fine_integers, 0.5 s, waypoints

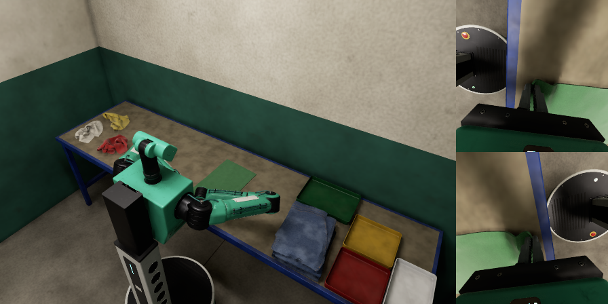R 303 -95 15, 16 -1 -99, -99 4 -16, 4. L 314 115 15, 17 -1 -99, 99 -4 17, 8. Base. Camera -616 -877 1470, 64 44 -63, 57 -82 0
30311,-9463,1526,-20947,21801,-1839,390,31438,11526,1535,21795,20852,1732,756,0,0,0

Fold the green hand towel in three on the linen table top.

30447,-9548,1351,-20882,21731,-1973,619,31615,11599,1336,21730,20792,1865,641,-17,1,1
